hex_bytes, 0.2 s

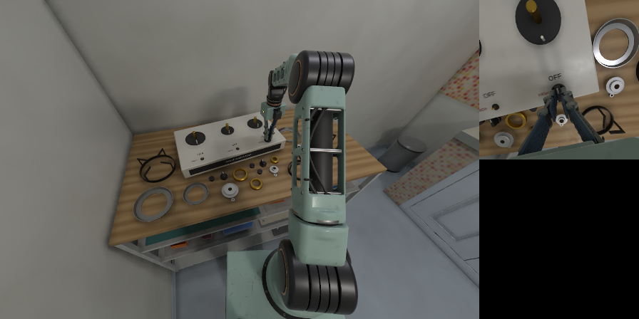R 150 543 640, 0 100 0, 93 0 37, 12. Camera 1513, 0 75 66, 100 0 0

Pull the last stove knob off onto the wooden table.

8048027D7800800800EEA
